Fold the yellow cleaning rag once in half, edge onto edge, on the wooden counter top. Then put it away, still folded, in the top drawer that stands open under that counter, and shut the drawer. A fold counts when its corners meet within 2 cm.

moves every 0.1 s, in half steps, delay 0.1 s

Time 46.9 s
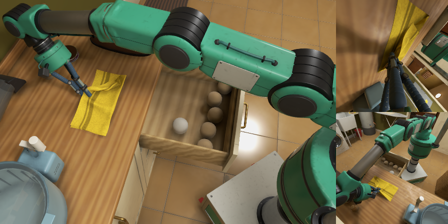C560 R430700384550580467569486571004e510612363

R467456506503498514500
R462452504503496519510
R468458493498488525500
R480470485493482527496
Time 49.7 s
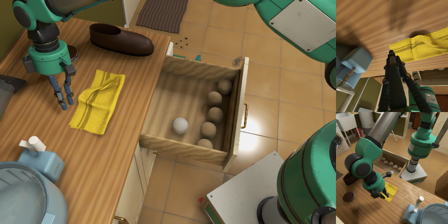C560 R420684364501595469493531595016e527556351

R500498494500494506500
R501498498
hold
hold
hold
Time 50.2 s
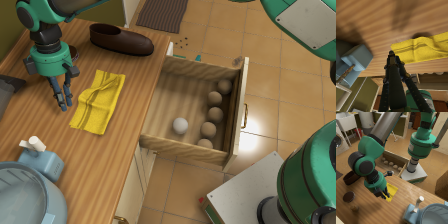C560 R420684363498595469488531594015e529553350

hold
R506502507500504500500
R512504513500510500504
R522508524503518499500
R529510534503524499508
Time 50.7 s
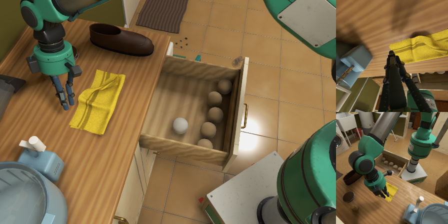C560 R422685364497595469492531595015e530552351

R538514539503526499500
R541514543504528502504
R540516540504530502500
R537512541502530501503
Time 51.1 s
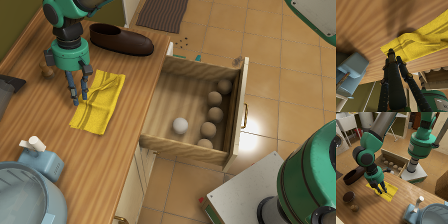C560 R430688373491596472511529595027e535547354

R538514544500530500500
R539516542500530500504
R539512542502530501500
R539516542502528501504
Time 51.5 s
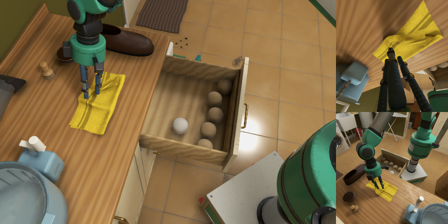C560 R438691382484596475532529590034e541543357

R537514541499528502500
R539514542499530502503
R540514540499530502500
R537516537499526502500
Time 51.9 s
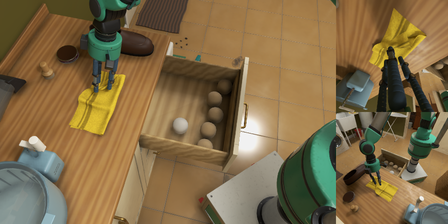C560 R445694390478595479550530581040e546540361

R525520528499518502500
R515528517500512500500
R504530506
R502528501
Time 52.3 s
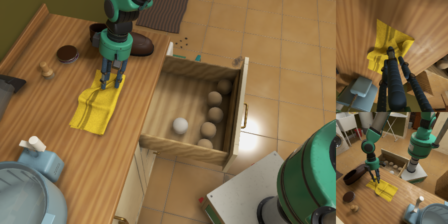C560 R450699395475595481559531574040e549539364

R500524500
R500520500500500500510
R500512500
hold
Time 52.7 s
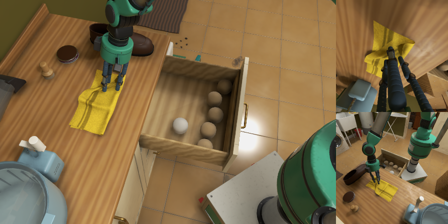C560 R450703396475595481559531574040e547542365

hold
hold
hold
R498508499501500503508
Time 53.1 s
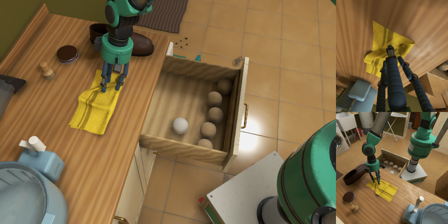C560 R450703396475595481560531574049e547542365

R496506500499500502500
R494504500498498499509
R489504500
R489504500498500499509
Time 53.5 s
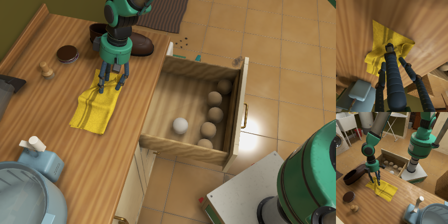C560 R449704396475595480559531574067e546543366

R488502502498500499500
R488502502498500499508
R489502500
R489504500500500500509
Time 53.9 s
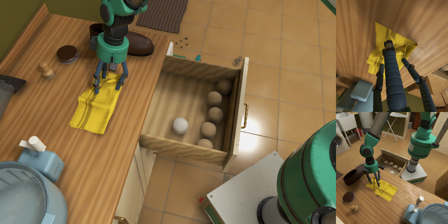C560 R447704396476595479560531574085e545545366

R489504500
R489502500498498499509
R488502502
R488504502498500499509
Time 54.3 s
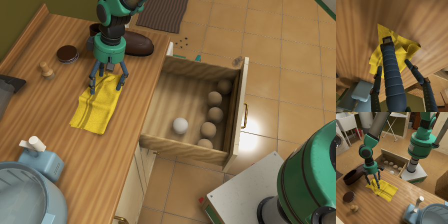C560 R444704396477595479559531574103e543546366

R489504500
R488504502500500500509
R487504501
R487504501500500500500
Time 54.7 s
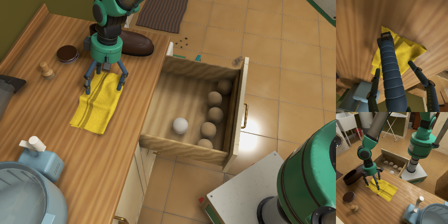C560 R442705397478595478559531574122e542548367

R488504502
R489504500
R494500500
R496492500
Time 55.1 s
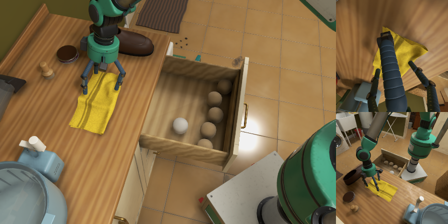C560 R440705397478595479560530574122e540550367

R500476500
R499462497499498502486
R492450488500490500500
R481450477503478499469
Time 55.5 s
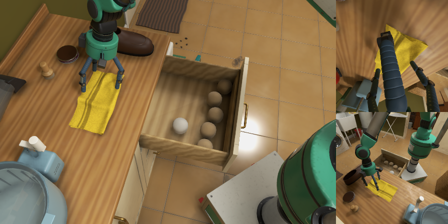C560 R439700396478595478559531575123e541548366

R473458465503470499500
R469470459503464499461
R467478458501462498500
R467478458500462500476
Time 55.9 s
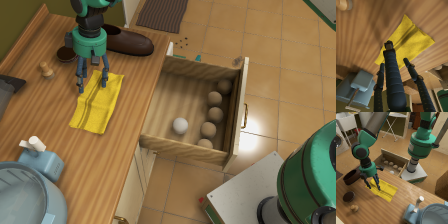C560 R434692389484596476540529587073e540546362

R468480457500464500500
R467480458500464500474
R466478456497462501500
R468478457497462501477
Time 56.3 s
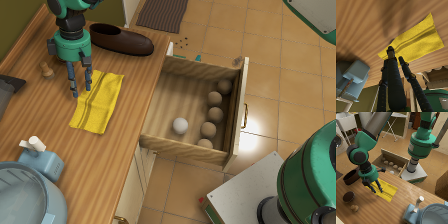C560 R427687380491596473515528595036e535550358

R471480460497466501500
R472482463497470501490
R480486475497476501500
R487492484497484501500
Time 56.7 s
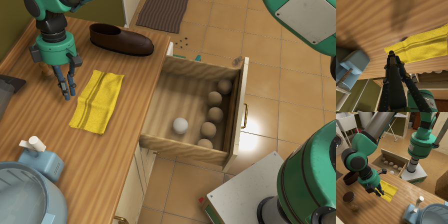C560 R421683372497595470493530595014e530554355

R495494491
hold
R500500500
hold
R500500500500500500503
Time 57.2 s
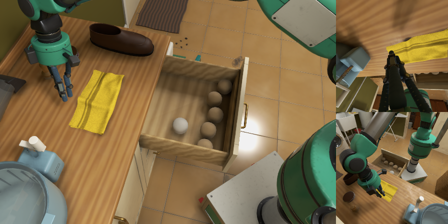C560 R420683371498595469488531594014e529556354

R506502502501496503500
R511508505503490503511
R518514509507484503500
R523518514511478505512
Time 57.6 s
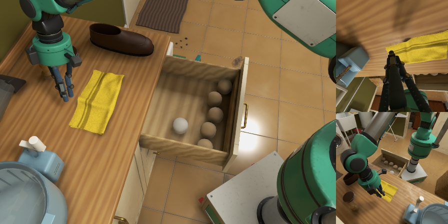C560 R421684371498595470484530594020e529555354

R525520513512476507500
R527522513513476505508
R526522515513474505500
R526522515514474503508
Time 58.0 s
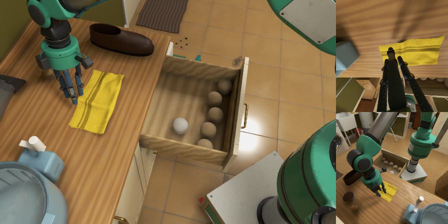C560 R426688374498597477468521592039e531552353

R528522516514474503500
R527520513512474503508
R526522515512474503500
R525524517513474501508
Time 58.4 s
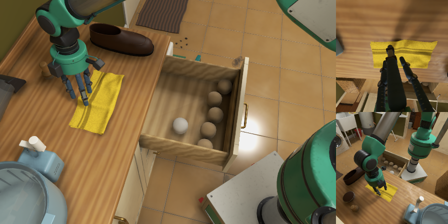C560 R431693377499599485450512586054e533550351

R526522515513474501500
R527520513513474501507
R527522513513474501500
R525522513511476500500
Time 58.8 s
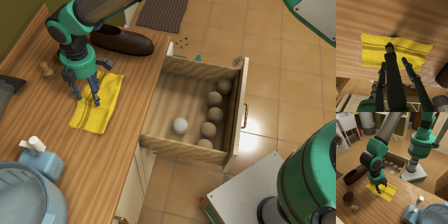C560 R437698380500600494434504575068e534548350

R517522511509484499500
R508524506504492500500
R504528500
R504524500502502501500
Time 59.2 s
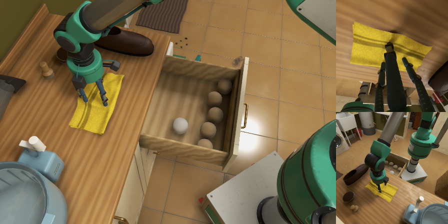C560 R440703382500600500425500567069e534548350

R504512500502510501500
R510506497500518500500
R512506498498522499500
R512506496500524500500
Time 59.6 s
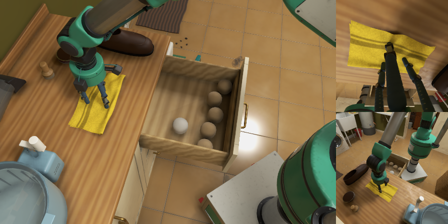C560 R441705382499600500430500571069e534549350

R512506496501524498500
R512506496501524498500
R512506498500522500500
R514506497500522500500
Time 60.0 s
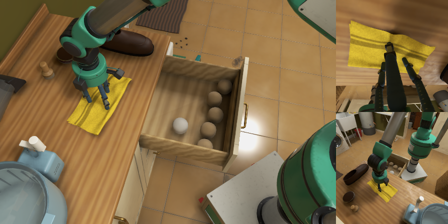C560 R443705382500600500442500582069e535548350

R514506497498524499500
R512506496499524497500
R513506499501524498500
R514506497500524500500
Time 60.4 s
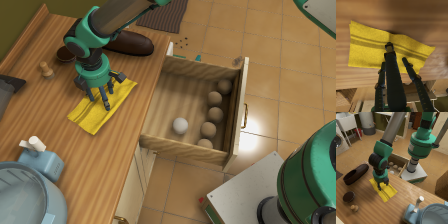C560 R445705382500600500456500590069e536547350

R514506497498524499500
R512506496499524497500
R512506496501522498500
R514506497500522500500
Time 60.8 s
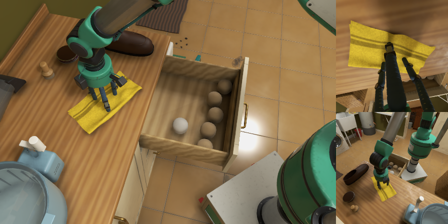C560 R447705381500600500472500596069e537545349

R514506497498524499500
R513506499498524499500
R513506499501524498500
R514506497501524498500
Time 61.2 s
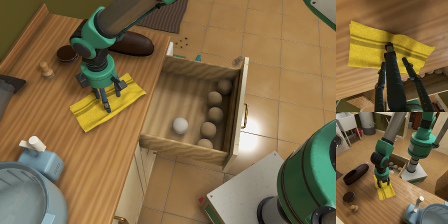C560 R450705381500600500487500599069e538544349

R512506496498524499500
R514506497498524499500
R513506499500524500500
R512506496500522500500
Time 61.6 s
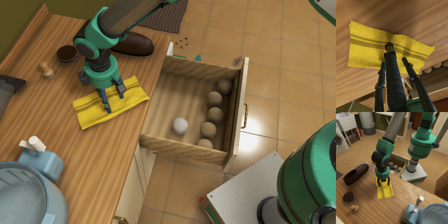C560 R452705381500600500504500600069e539543349

R512506496499522497500
R514506497499524497500
R514506497500524500500
R514506497500524500500
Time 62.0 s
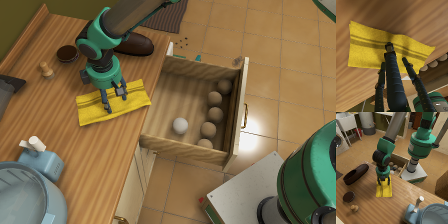C560 R454705380500600500520500598069e540542349

R512506496498524499500
R512506496498524499500
R514506497500524500500
R514506497501524498500
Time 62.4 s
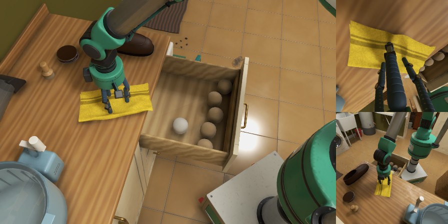C560 R456705380500600500536500593069e542541349

R512506496499522497500
R512506498498522499500
R513506499500524500500
R514506497500524500500
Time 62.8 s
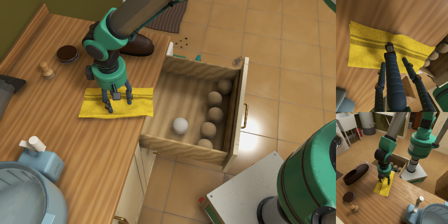C560 R458705379500600500550500586069e543540349

R514506497498524499500
R512504496498522499500
R510494497501518498500
R512478496501514498505
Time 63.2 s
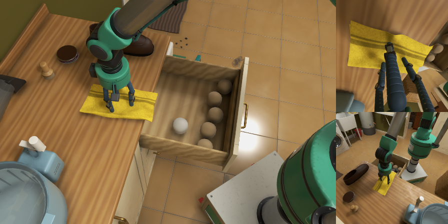C560 R460705379499600500564500577069e544539349

R526456494
R546440489498502499510
R563440483
R570448483500500500511
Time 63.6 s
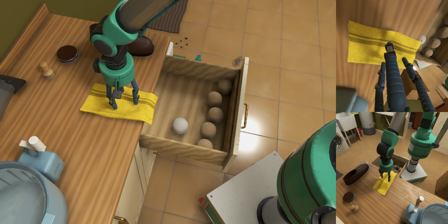C560 R466697378500600500568500573069e550532346

R557462487
R536474491
R515488495
hold
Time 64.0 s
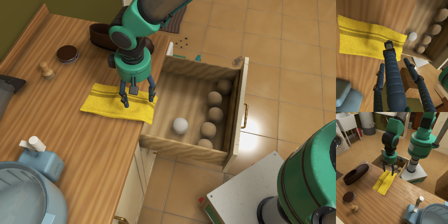C560 R477689375499600501568500573080e561523343

R500498500
hold
hold
R502500501498500504500
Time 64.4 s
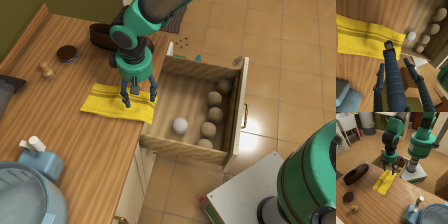C560 R478689375500600500568500573080e561522343

R506504500498500510500
R515506500496498520500
R520508499495496528497
R523510501495496533500
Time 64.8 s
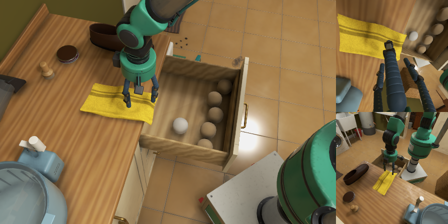C560 R479689375493600499568506573080e564521344

R522508500495498533500
R522508500496498531500
R521508502497498527500
R519508501498498525500
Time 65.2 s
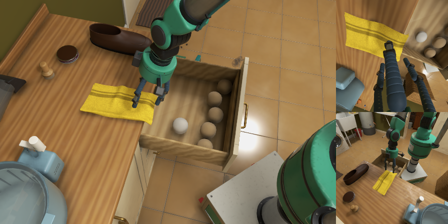C560 R484691375471595495563523574077e574518345

R517508501498498525500
R517508501497496527500
R517510501499496528500e554534494
R515514500501498529500
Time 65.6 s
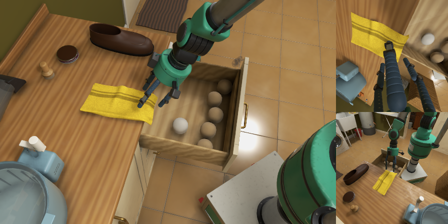C560 R487693375454589493556535575077e586524344

R512522498502500531500
R512524496505498535500
R514532497506500537500e541568489
R512538496507500540500
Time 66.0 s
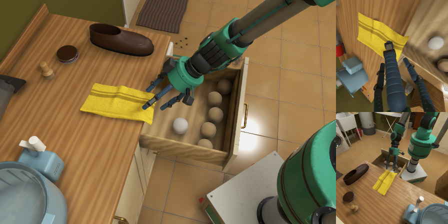C560 R490697375437577493546545576077e598535340

R512540498509500541500e504568512
R510536497512500539500e482562529
R490530504509502532500e461546536
R471518508506502522500e454540533
